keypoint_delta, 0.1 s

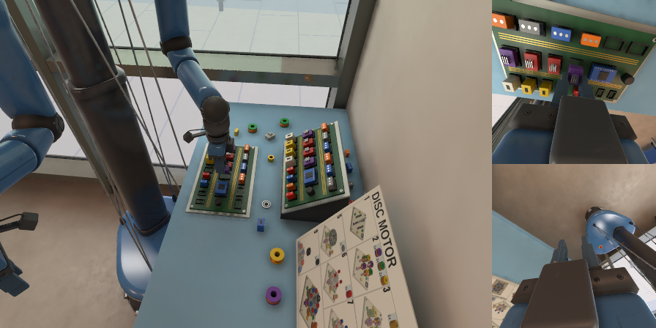R -453 571 243, 0 100 0, -71 0 70, 30. L -84 699 673, 1 100 1, -11 1 -99, 23. Base. Camera 761, 0 72 70, 100 0 0

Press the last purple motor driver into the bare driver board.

R501500500499500500499500500 L500512499502499523497499477 B500500500
